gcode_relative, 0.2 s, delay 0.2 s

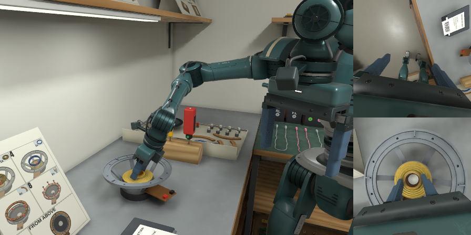R 504 -384 78, 24 -35 -90, -82 -57 0, 47. L 457 120 335, 0 0 -100, 0 -100 0, 110. Base. Camera 852 353 524, -53 -79 -30, -83 55 2

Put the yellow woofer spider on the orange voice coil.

T1 G91 G1 X0.0 Y-0.1 Z-2.7 A0.0 B0.0 C0.0 S42.2
